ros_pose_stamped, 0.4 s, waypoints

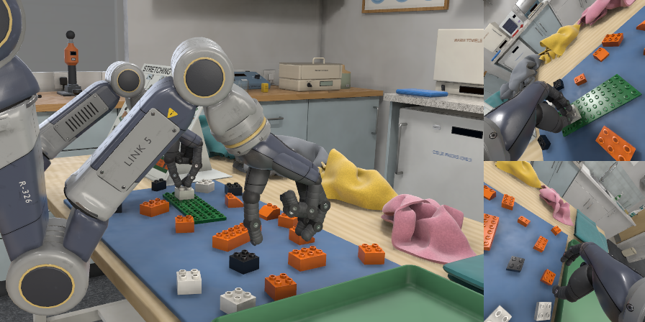R 431 -279 98, 0 0 -100, 99 -14 0, 52, tips 15 13 124, 24 80 125, 6 80 125, -10 40 66, -21 39 60. L 498 169 55, 0 0 -100, -100 8 0, 2, tips 15 -34 124, 24 -52 125, 6 -51 126, -10 -40 66, -21 -39 60. Base. Camera 44 -829 338, 50 84 -22, 86 -51 2
right_pose: {position: {x: 0.4310, y: -0.2788, z: 0.0984}, orientation: {x: 0.753, y: 0.657, z: 0.001, w: 0.002}}
right_gripper: {position: 0.0520}
right_thumb: {thumb_x: 0.0153, thumb_y: 0.0132, thumb_z: 0.1244}
right_index: {index_x: 0.0237, index_y: 0.0803, index_z: 0.1253}
right_middle: {middle_x: 0.0065, middle_y: 0.0801, middle_z: 0.1251}
right_ring: {ring_x: -0.0100, ring_y: 0.0402, ring_z: 0.0663}
right_little: {little_x: -0.0211, little_y: 0.0395, little_z: 0.0597}
left_pose: {position: {x: 0.4980, y: 0.1689, z: 0.0552}, orientation: {x: 0.678, y: -0.735, z: 0.002, w: 0.000}}
left_gripper: {position: 0.0020}
left_thumb: {thumb_x: 0.0154, thumb_y: -0.0343, thumb_z: 0.1243}
left_index: {index_x: 0.0243, index_y: -0.0520, index_z: 0.1252}
left_middle: {middle_x: 0.0064, middle_y: -0.0507, middle_z: 0.1256}
left_ring: {ring_x: -0.0097, ring_y: -0.0399, ring_z: 0.0661}
left_little: {little_x: -0.0213, little_y: -0.0391, little_z: 0.0598}
base: {forward: 0.0000, left: 0.0000, turn_left: 0.000}

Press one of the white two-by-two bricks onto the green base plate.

right_pose: {position: {x: 0.4310, y: -0.2788, z: 0.0983}, orientation: {x: 0.753, y: 0.657, z: 0.001, w: 0.002}}
right_gripper: {position: 0.0523}
right_thumb: {thumb_x: 0.0154, thumb_y: 0.0134, thumb_z: 0.1245}
right_index: {index_x: 0.0237, index_y: 0.0798, index_z: 0.1255}
right_middle: {middle_x: 0.0064, middle_y: 0.0793, middle_z: 0.1252}
right_ring: {ring_x: -0.0101, ring_y: 0.0403, ring_z: 0.0664}
right_little: {little_x: -0.0205, little_y: 0.0395, little_z: 0.0597}
left_pose: {position: {x: 0.4967, y: 0.1691, z: 0.0443}, orientation: {x: 0.678, y: -0.735, z: 0.000, w: 0.002}}
left_gripper: {position: 0.0000}
left_thumb: {thumb_x: 0.0150, thumb_y: -0.0434, thumb_z: 0.1235}
left_index: {index_x: 0.0228, index_y: -0.0483, index_z: 0.1250}
left_middle: {middle_x: 0.0063, middle_y: -0.0488, middle_z: 0.1248}
left_ring: {ring_x: -0.0098, ring_y: -0.0397, ring_z: 0.0662}
left_little: {little_x: -0.0209, little_y: -0.0391, little_z: 0.0599}
base: {forward: -0.0002, left: 0.0001, turn_left: 0.000}
